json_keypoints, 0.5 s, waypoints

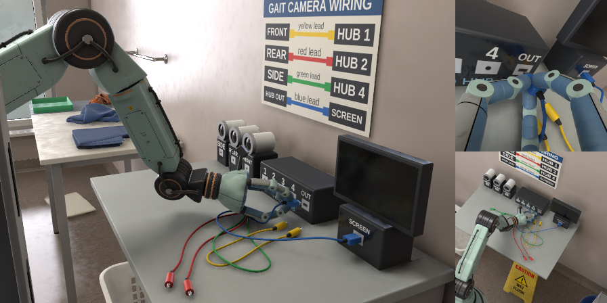R 687 -94 55, 84 -52 -18, -54 -84 -5, 6, tips 0 -9 144, 10 4 145, -12 5 145. Base. Camera 166 -791 427, 45 84 -29, 88 -47 0
{"arm": {"points": [586.9, -31.9, 76.1, 694.1, -83.4, 55.4, 680.2, -105.3, 54.1], "thumb": [0.0, -9.0, 144.2], "index": [9.9, 4.1, 145.2], "middle": [-12.4, 5.0, 145.2]}, "base": [0.0, 0.0, 0.000]}

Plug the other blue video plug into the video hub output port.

{"arm": {"points": [590.7, -36.0, 71.5, 696.3, -90.2, 51.6, 685.6, -107.1, 50.6], "thumb": [0.0, 3.0, 137.3], "index": [-10.5, -4.8, 132.2], "middle": [7.9, -4.4, 132.2]}, "base": [-0.1, 0.1, 0.000]}
